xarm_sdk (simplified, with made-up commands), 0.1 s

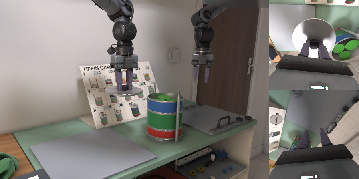R 325 -224 206, 0 0 -100, -76 -65 0, 40. L 368 184 215, 1 0 -100, -15 -99 0, 31. Base. Camera -370 693 414, 78 -59 -23, -60 -80 1
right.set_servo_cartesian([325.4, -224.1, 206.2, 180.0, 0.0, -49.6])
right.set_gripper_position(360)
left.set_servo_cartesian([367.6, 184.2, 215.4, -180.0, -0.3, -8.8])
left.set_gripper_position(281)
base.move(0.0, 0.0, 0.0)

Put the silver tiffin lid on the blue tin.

right.set_servo_cartesian([325.2, -224.2, 206.4, 180.0, 0.0, -49.6])
right.set_gripper_position(361)
left.set_servo_cartesian([349.9, 148.2, 238.4, -180.0, -0.3, -8.3])
left.set_gripper_position(0)
